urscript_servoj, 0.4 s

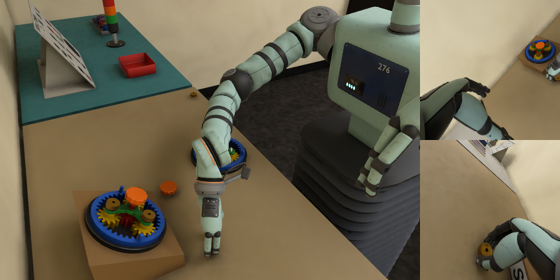R joints 74 13 -58 60 83 -63 12, 567 98 15, 0 -1 -100, 51 86 0, 23, tips 13 21 105, 18 57 105, 3 56 105. L joints 87 94 -41 109 127 -109 75, 452 333 373, 0 0 -100, -100 0 0, 81, tips 13 10 103, 18 -89 104, 3 -90 105. Torso joints 265. Base. Camera 765 490 620, -35 -72 -60, -90 44 0
servoj([1.2834, 0.2305, -1.0143, 1.0408, 1.4460, -1.0987, 0.2057]) # right
rq_move(184) # right
set_thumb([0.013, 0.021, 0.105]) # right
set_index([0.018, 0.057, 0.105]) # right
set_middle([0.003, 0.056, 0.105]) # right
servoj([1.5133, 1.6386, -0.7138, 1.9052, 2.2236, -1.8972, 1.3082]) # left
rq_move(0) # left
set_thumb([0.013, 0.010, 0.103]) # left
set_index([0.018, -0.089, 0.104]) # left
set_middle([0.003, -0.090, 0.105]) # left
set_torso([0.265])
set_base([0.000, 0.000, 0.0000])

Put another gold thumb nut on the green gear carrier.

servoj([1.2838, 0.2270, -1.0143, 1.0346, 1.4460, -1.0965, 0.2018]) # right
rq_move(239) # right
set_thumb([0.014, 0.030, 0.103]) # right
set_index([0.018, 0.050, 0.103]) # right
set_middle([0.004, 0.054, 0.104]) # right
